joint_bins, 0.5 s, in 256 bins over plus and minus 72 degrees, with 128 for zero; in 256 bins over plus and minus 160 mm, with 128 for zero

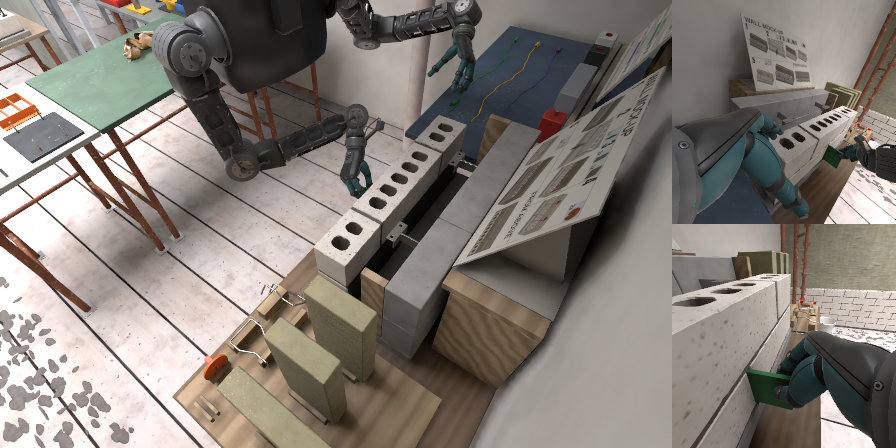R joints 4 -2 -65 99 -48 -114 141, 359 17 844, 55 6 -83, 15 -99 3, 4, tips 15 35 124, 24 54 125, 6 54 125, -10 42 56. L joints -29 34 45 122 103 -86 -5, 323 370 1040, -13 -70 -70, -96 27 -9, 96, tips 15 12 123, 21 -106 124, 4 -106 125, -13 -107 122. Torso joints 401. Base. Camera 905 -542 1672, -50 39 -78, 67 74 -6

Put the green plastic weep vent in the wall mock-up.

135 128 126 121 133 132 136 0 128 128 128 128 128 128 128 128 128 128 128 128 128 128 128 128 128 128 128 255 128 128 128 128 128 128 128 128 128 128 128 128 128 128 128 128
